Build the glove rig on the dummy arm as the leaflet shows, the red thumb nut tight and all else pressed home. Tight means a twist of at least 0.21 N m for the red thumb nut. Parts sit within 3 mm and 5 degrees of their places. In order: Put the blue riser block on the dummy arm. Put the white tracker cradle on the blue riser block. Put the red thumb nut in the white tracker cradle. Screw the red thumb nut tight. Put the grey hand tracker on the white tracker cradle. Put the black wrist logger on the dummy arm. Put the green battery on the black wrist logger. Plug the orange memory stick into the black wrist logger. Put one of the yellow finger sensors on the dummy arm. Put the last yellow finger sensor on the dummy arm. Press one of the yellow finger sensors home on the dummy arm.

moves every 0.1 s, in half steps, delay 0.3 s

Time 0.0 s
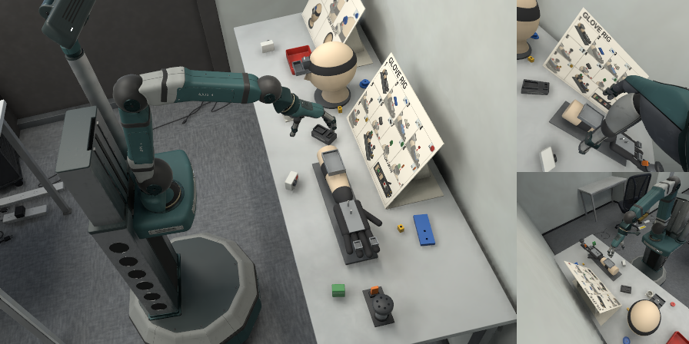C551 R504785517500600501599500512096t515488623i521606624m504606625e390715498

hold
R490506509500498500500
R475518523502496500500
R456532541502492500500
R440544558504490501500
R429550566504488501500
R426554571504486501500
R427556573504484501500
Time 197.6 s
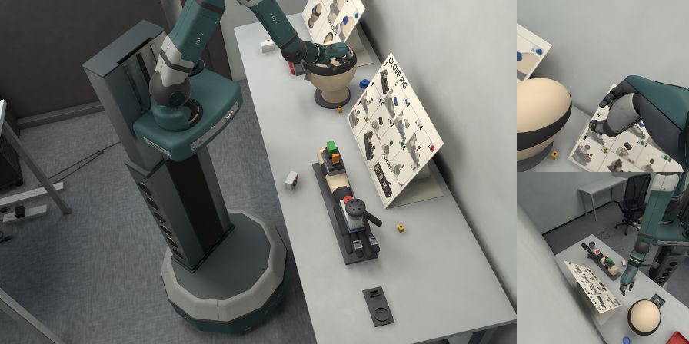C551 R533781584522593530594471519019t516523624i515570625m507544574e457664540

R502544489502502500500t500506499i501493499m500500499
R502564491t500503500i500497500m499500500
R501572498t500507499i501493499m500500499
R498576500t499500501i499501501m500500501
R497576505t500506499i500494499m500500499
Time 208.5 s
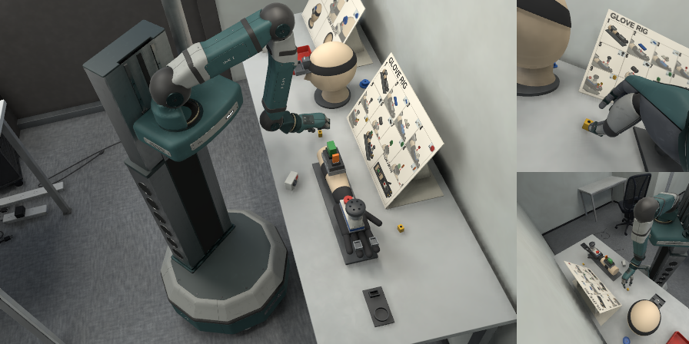C551 R513829561524590536597475497021t514520625i515568625m507543573e486703543

R536400436475498500500
R542410424473498500500
R549436414473500500500
R555472405474502502500
R558504398474504504500
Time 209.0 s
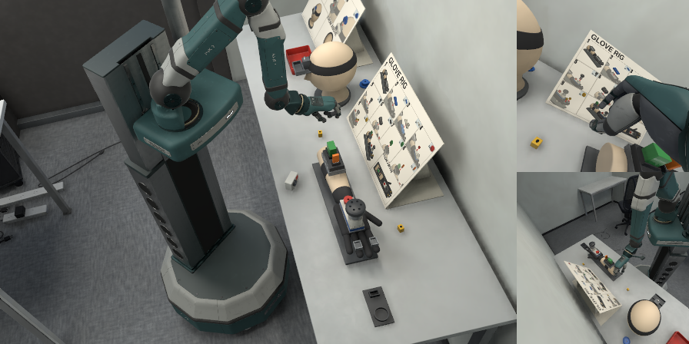C551 R523799543526596514596474505017t515525624i515568625m506544574e467668527

R557520396476504504500
R555526394478504503500
R554530392479502505500
R556534392477502506500
R557534396479500507500
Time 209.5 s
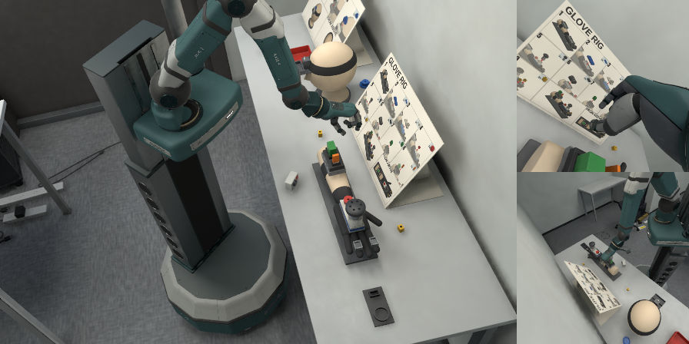C551 R535796520523597494597477508017t515525624i515568625m506544574e467667517

R557540396479498507500
R553550397479496507500
R551560402479494507500
R548566408480494509500
R547570413480492509500
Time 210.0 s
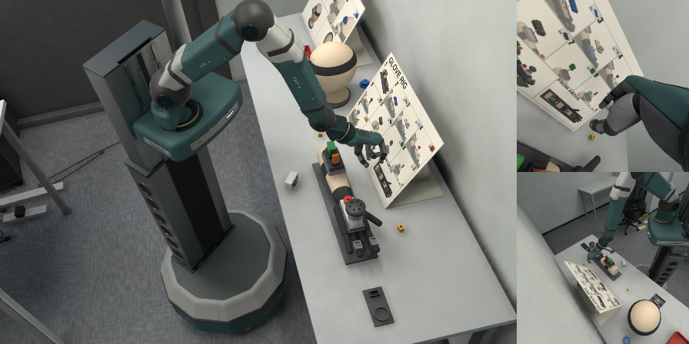C551 R550804493517595475598485512017t515525624i515568625m506544574e475678505

R546574415481490509500
R537572430483492506500
R524566453489494505500
R513546476
R504524493
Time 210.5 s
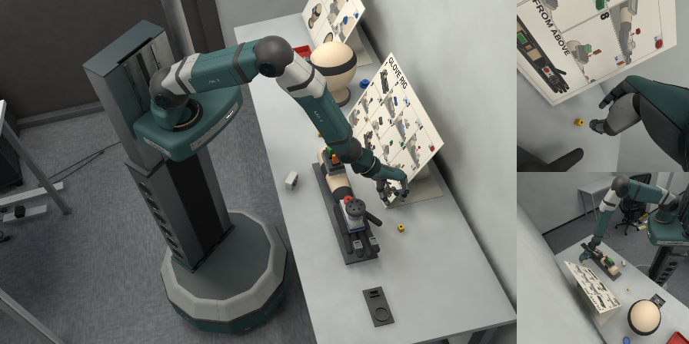C551 R562821469511591459598497520017t515525624i515568625m506544574e485698494

R500506500
hold
hold
hold
R500516498t500499500i500501500
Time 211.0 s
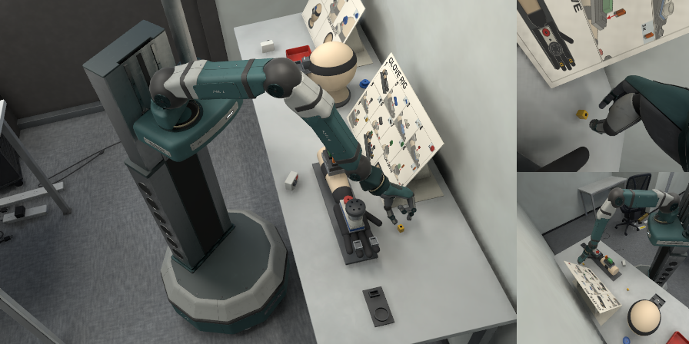C551 R566831462510589455598500522017t515525624i515568625m506544574e487708491

R497530497
R497538495
R499534496
R500528498
R500522500
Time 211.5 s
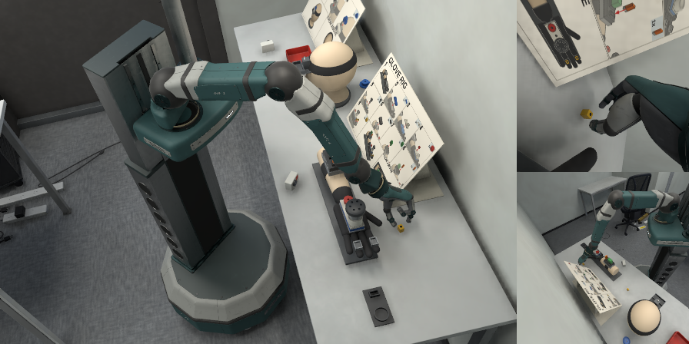C551 R565835461510589455598500522018t515524624i515569626m506544575e488711490

R500514500
hold
R498500500500500500500
hold
Rt500505500i500495500
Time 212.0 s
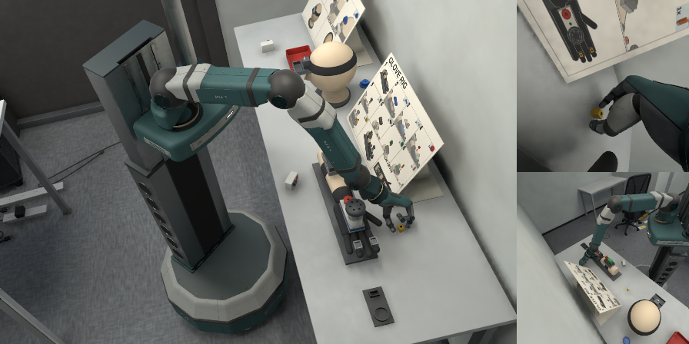C551 R565841461510589455598500522018t515524624i515569626m506544575e489717490

hold
Ri500494500
Rt500504500i500494500
Rt500504500i500494500
Ri500494500
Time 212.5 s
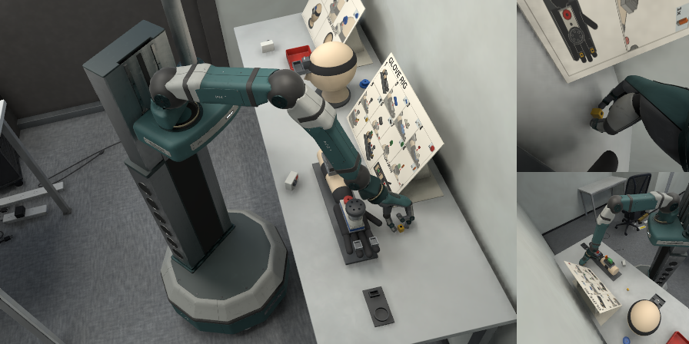C551 R565841461510589455598500522012t515528624i515566626m506544575e489717490

Rt500504500i501494500
Rt500504500i501494500
Rt501502499i501496498m500500499
Rt501503499i501496498m500500497
hold
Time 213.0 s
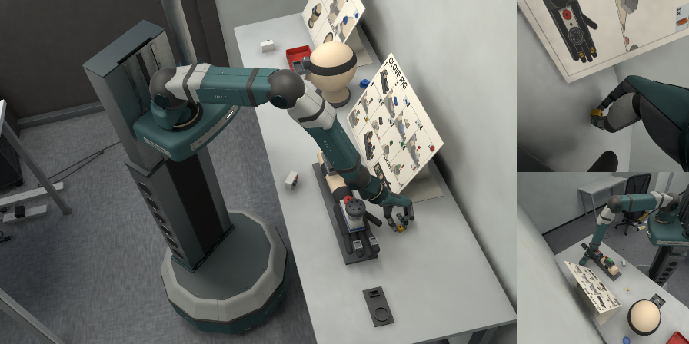C551 R565841461510589455598500522005t515532625i516558626m506544575e489717490

R501502498506506501500t500504499i500497499m500500497
R501504498515514503500m500500497
R501504496521522503500
R501502496523524503500
R501502498521524501500
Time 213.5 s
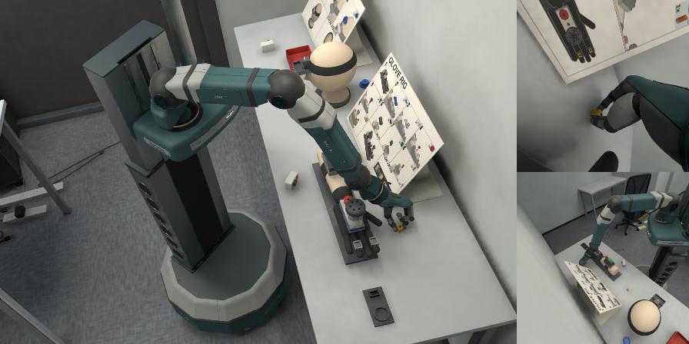C551 R565841461508590457598500519004t515532624i516557625m506544571e489717490

R501502498519522502500
R500502498513514501500t502503499m500499498
hold
hold
Ri500498499
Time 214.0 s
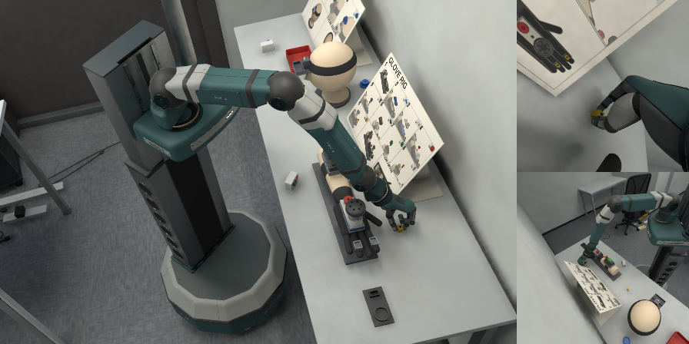C551 R565841461500596474600500499004t514532624i516557625m506544570e489718489

Rt500501500i500499500m500500501
Rt500499500i500501500
Rt500497500i500503500
Rt500495500i500505500
Rt500491500i499512500m500500502
Rt500495500i499510500
